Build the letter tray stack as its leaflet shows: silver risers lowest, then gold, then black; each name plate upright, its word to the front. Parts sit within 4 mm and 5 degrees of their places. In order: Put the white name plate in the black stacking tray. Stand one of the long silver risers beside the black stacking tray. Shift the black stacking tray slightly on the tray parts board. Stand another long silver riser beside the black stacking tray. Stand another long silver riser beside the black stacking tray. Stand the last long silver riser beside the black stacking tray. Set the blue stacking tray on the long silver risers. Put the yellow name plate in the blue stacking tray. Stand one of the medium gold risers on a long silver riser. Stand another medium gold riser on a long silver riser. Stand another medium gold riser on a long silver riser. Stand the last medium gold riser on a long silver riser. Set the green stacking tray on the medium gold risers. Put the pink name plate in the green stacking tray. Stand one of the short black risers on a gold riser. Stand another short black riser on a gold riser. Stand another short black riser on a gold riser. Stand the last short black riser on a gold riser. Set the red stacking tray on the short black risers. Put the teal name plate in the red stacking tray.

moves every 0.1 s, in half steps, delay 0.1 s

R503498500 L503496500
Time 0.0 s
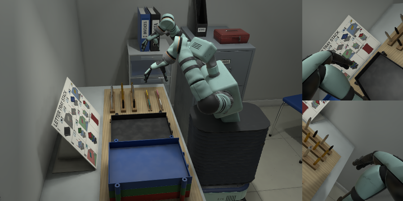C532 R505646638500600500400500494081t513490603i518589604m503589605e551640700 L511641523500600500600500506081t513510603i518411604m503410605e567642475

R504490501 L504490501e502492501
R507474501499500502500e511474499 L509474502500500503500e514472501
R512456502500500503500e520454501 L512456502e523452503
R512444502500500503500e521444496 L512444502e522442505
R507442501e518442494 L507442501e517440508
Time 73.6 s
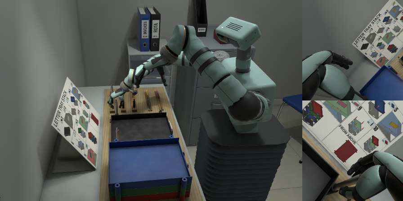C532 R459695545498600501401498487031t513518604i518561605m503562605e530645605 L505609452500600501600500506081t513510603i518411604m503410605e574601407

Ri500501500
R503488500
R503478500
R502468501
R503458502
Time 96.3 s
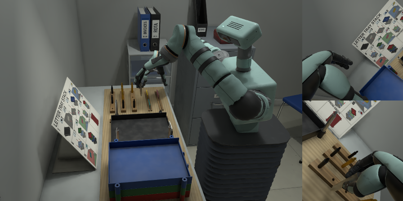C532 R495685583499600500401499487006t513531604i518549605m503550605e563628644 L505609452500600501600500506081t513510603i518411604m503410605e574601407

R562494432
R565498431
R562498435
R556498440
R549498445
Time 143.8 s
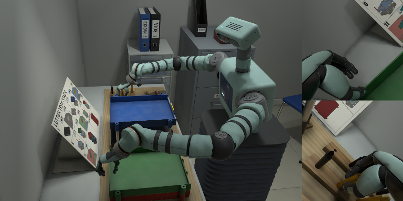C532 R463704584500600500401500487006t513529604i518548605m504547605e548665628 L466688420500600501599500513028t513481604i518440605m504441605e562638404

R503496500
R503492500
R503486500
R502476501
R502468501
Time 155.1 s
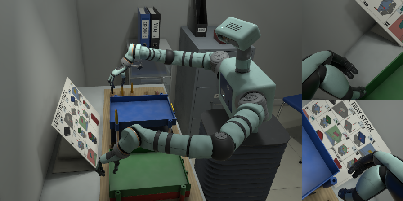C532 R461664554496600500408496460034t513516604i518562605m504563605e534647614 L466688420500600501599500513028t513481604i518440605m504441605e562638404

R499518594500510497500
R502524591500514497500
R503528589500518497500
R503530589500520497500
R502532591500520497500
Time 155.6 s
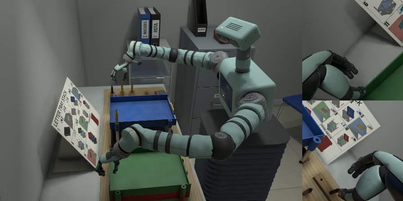C532 R461669577498600500405498470034t513516604i518562605m504563605e541649625 L466688420500600501599500513028t513481604i518440605m504441605e562638404

R501538585500520497500
R502550571501516498500
R500560554500512500500
R501568531500508500500
R501570511
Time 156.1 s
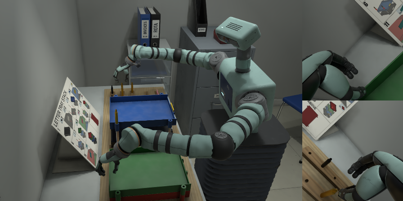C532 R461685599500600500401499486034t513516604i518562605m504563605e550655634 L466688420500600501599500513028t513481604i518440605m504441605e562638404

R502564501
R503554500
R504542498
R503532500
R503520500
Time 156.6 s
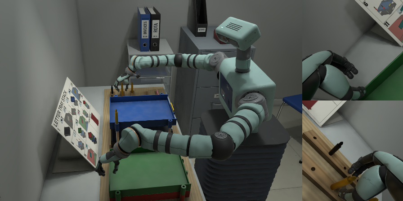C532 R461701599500600500401500487034t513516604i518562605m504563605e552662633 L466688420500600501599500513028t513481604i518440605m504441605e562638404

R503512500
hold
hold
R503496500
hold
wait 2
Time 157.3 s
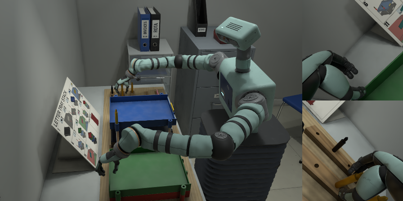C532 R461704599500600500401500487034t513516604i518562605m504563605e552663633 L466688420500600501599500513028t513481604i518440605m504441605e561638404

R502496497
hold
R501498498
hold
hold
R503496500
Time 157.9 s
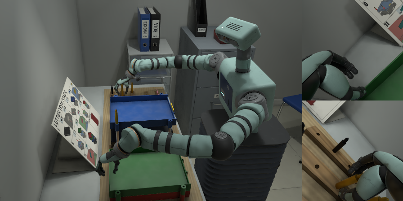C532 R461704599500600500401500487034t513516604i518562605m504563605e552663633 L466688420500600501599500513028t513481604i518440605m504441605e561638404

Rt500505500i500496500m500496500
R503498500
R504500498i500496500m500496500
R504500498t500504500i500496500m500496500
R503500500i500496500m500496500
Rt500503500i500496500m500496500
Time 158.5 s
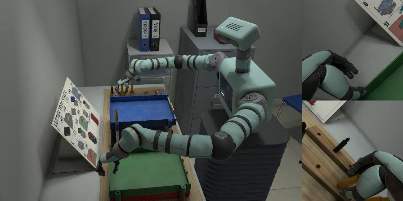C532 R461704599500600500401500487022t513522604i518556605m504557605e552664633 L466688420500600501599500513028t513481604i518440605m504441605e561638404

Rt500503500i500496500m500496500
Rt500503500i500496500m500496500
Rt500503500i500496500m500496500
Rt500503500i500496500m500496500
Rt500504500i500496500m500496500
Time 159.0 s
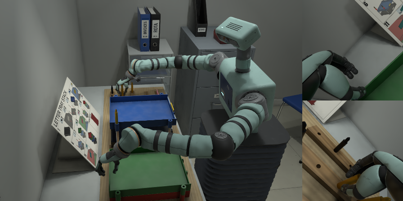C532 R461704599500600500401500487013t513526604i518551605m504552605e552664633 L466688420500600501599500513028t513481604i518440605m504441605e561638404

Rm500496500
Rt500504500
Rt500502500m499500500
Rt500506498i499496498m500499499
Rt501509497i499494498m500498499
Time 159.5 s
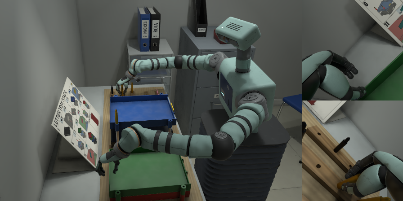C532 R461704599500600500401500487008t513528605i518548605m503549605e552664633 L466688420500600501599500513028t513481604i518440605m504441605e561638404

hold
Rt501507498m500497499
hold
Rt500506498
hold
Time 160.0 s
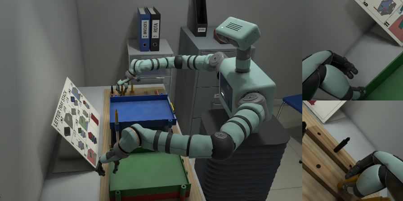C532 R461704599500600500401500487006t513529604i518548605m503548605e552664633 L466688420500600501599500513028t513481604i518440605m504441605e561638404

hold
R503490500
R504484501
R504476501
R502468501
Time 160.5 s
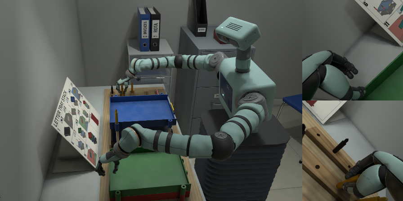C532 R461702599500600500401500487006t513529604i517547605m503548605e552663633 L466688420500600501599500513028t513481604i518440605m504441605e562638404

R503458500
R504450501
R503438500
R502430497
R507422488
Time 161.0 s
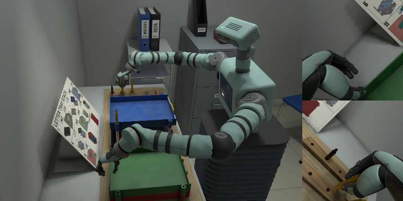C532 R462688599500600500401500487006t513529604i517547605m503548605e551656634 L466688420500600501599500513028t513481604i518440605m504441605e562638404

R516420474
R529430454
R540442440
R545448434
R548454431t501509498m500497499
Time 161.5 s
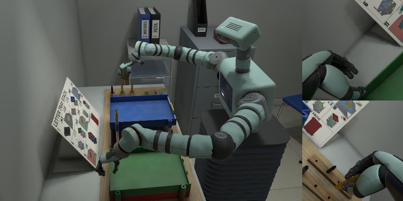C532 R469670586499600500401499487006t513529604i517547605m503548605e548647634 L466688420500600501599500513028t513481604i518440605m504441605e562638404

R548456431t501510497i500494498
R545458431
R547464428498498499500m501496498
R550470427498496499500
R551480426500494497500
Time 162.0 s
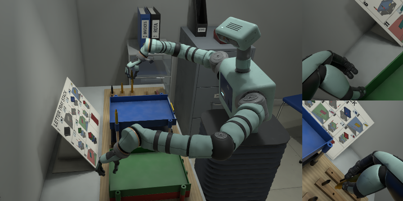C532 R481661568499600500401499486005t513530604i518546605m503548605e545641630 L466688420500600501599500513028t513481604i518440605m504441605e561638404

R550490425500494497500
R551496423500492500500
R551498423500492500500
R551498423498492499500e472496455
R551496426498492499500e473496450
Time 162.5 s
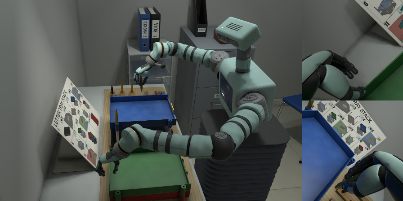C532 R495660544500600500402500479005t513530604i518546605m504548605e536636619 L466688420500600501599500513028t513481604i518440605m504441605e561638404

R551496426500490500500
R551496423500490500500
R551496423498492499500
R551498423498492499500
R551498426498492499500
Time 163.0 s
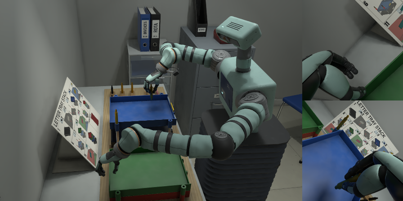C532 R509660522500600500404500471005t513530604i518546605m504548605e530631602 L466688419500600501599500513028t513481604i518440605m504441605e561638404

R551494426499492502500e483490428
R550494427499492502500
R550494427498490499500
R547496435498492499500
R542498444500494500500
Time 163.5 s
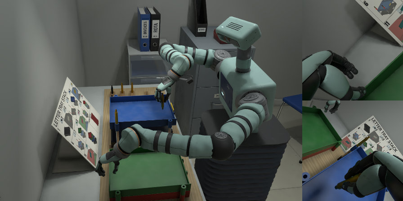C532 R522659501500600500407500464005t513530604i518546605m504548605e527626582 L466688419500600501599500513028t513481604i518440605m504441605e561638404

R536500452500494500500e500502449
R531502461497494500500
R521510476
R512518489
R507516498
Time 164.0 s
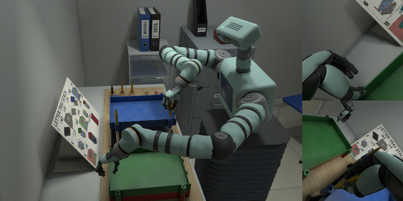C532 R528662492500600500408500461005t513530604i518546605m504548605e527625573 L466688419500600501599500513028t513481604i518440605m504441605e561638404

R506510502
R503504502
hold
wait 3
R502496504
R502498507
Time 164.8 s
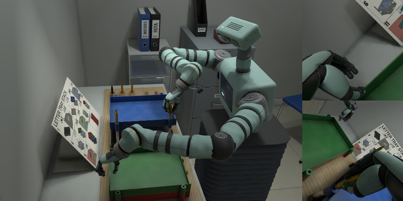C532 R529664492500600500408500460005t513530604i518546605m504548605e527627572 L466688419500600501599500513028t513481604i518440605m504441605e561638404

hold
hold
R502496501
Rm500495497
R503496502500500503500
R504498501501498506500
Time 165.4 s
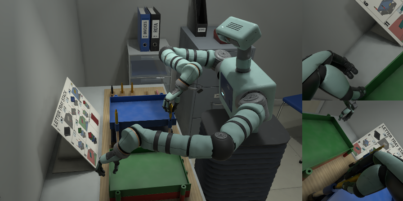C532 R529664492499600500408499460005t513530604i518546605m504548605e527627572 L466688419500600501599500513028t513481604i518440605m504441605e561638404

R506500499499498507500
hold
R503500502499500504500
R502502501
R502502501
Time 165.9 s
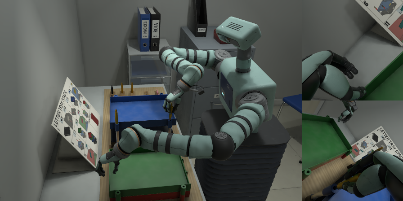C532 R529665492494600500409495460005t513530604i518546605m504548604e527627571 L466688419500600501599500513028t513481604i518440605m504441605e561638404

R503502502
R503504502
R503504502
R503504502
R500504503
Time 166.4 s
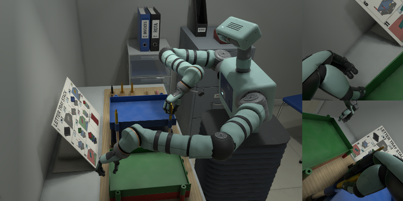C532 R529667492495600500409495460005t513530604i518546605m504548605e527629571 L466688419500600501599500513028t513481604i518440605m504441605e561638404

R500504503
R503504502
R503504502
R502504501
R502504501
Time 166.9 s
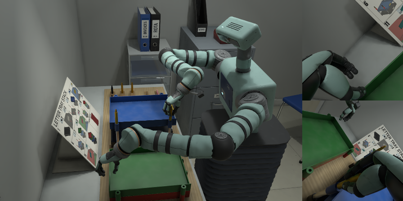C532 R529669492495600500409495460005t513530604i518546605m504548605e527630571 L466688419500600501599500513028t513481604i518440605m504441605e561638404

R503506502
R503506502
R500496503
hold
hold
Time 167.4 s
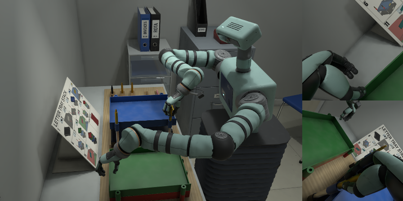C532 R529669492495600500409495460005t513530604i518546605m504548604e527630571 L466688419500600501599500513028t513481604i518440605m504441605e561638404

hold
hold
hold
Rt500506498i499497499m500497499
Rt500502500i500499500m500499500
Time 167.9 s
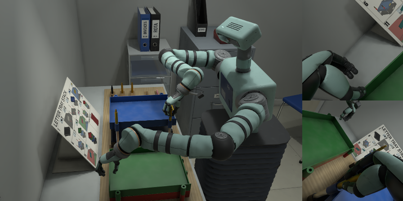C532 R529669492495600500409495460005t513530604i518546605m504548604e527630571 L466688419500600501599500513028t513481604i518440605m504441605e561638404

Rt500499500i500501500m500501500
Rt500499500i500501500m500501500
Rt500498500i500502500m500502500
Rt500498500i500503500m500503500
Rt500493500i500509500m500507500
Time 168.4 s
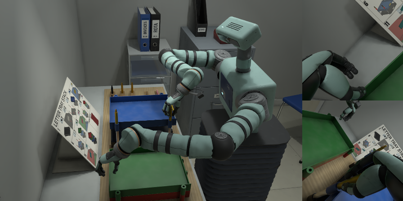C532 R529669492495600500409495460010t513527604i518548605m503551605e527630571 L466688419500600501599500513028t513481604i518440605m504441605e561638404

Rt500489500i500514500m500512500
hold
hold
hold
hold
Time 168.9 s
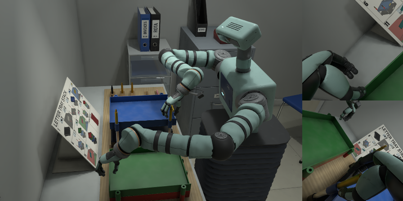C532 R529669492495600500409495460034t513516604i518562605m503562605e527630571 L466688419500600501599500513028t513481604i518440605m504441605e561638404

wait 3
R503496502
hold
hold
R503488502
R503478502
R503466505
R501460511
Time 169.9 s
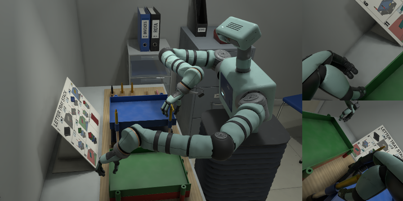C532 R529666492495600500409495460034t513516604i518562605m503562605e527627572 L466688419500600501599500513028t513481604i518440605m504441605e561638404

R492466529
R483476550
R474488568e496516569
R467494576e499526578
R465500582e505530583
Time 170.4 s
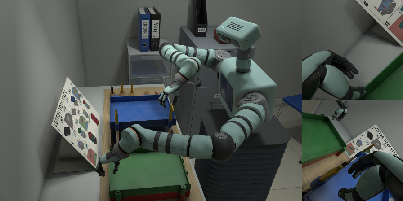C532 R524660504495600499409495460034t513516604i518562605m503563605e527627587 L466688419500600501599500513028t513481604i518440605m504441605e561638404

R464502584e513532587
R464502584e518534586
R464502584e524534583
R464504584e529534579
R463504585e533532577
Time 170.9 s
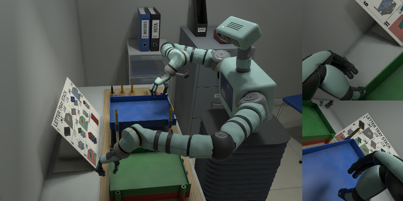C532 R514661527495600499409495459034t513516604i518562605m503563605e533635612 L466688419500600501599500513028t513481604i518440605m504441605e562638404

R464504587e538528574
R466504585e543524568
R467502586e547520563
R467504589e549518560
R466506588e550516553
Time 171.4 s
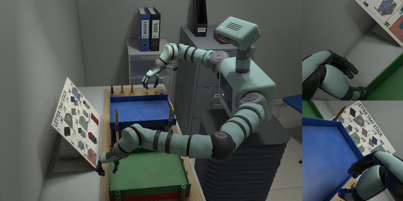C532 R504663550495600499409495459034t513516604i518562605m503563605e546642632 L466688420500600501599500513028t513481604i518440605m504441605e561638404

R463506588500502500500e549512547
R463510585501504498500e544510538
R464514581501506498500e538510530
R465516582500510500500e536508526
R467520583501514498500
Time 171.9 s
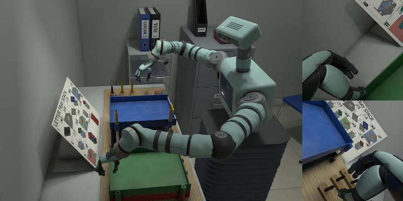C532 R493666574496600499407496463034t513516604i518562605m503563605e559644643 L466688420500600501599500513028t513481604i518440605m504441605e561638404

R467520583501514498500
R465522582501514498500
R467522583501516498500
R470520583501516498500
R470520583501514498500
